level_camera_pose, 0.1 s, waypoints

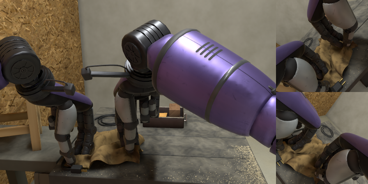R -33 384 789, 0 100 -1, -17 1 99, 0, tips 30 70 215, 41 95 217, 10 87 218, -18 75 98, -39 74 89. L -189 411 786, 0 100 0, -37 0 -93, 21, tips 25 -57 218, 42 -104 219, 11 -102 219, -17 -70 115, -37 -69 104. Camera 438, -1 28 96, 100 3 0
R492596447500600499483501599000t500500500i500500500m500500500r500500500l500500500 L453603447500600500463500407021t500500500i500500500m500500500r500500500l500500500

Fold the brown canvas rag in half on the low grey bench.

Rt499519493i499495498m500487494r500501500l501500500 L453604447500600500463500407018t501499500i500503500m500503500
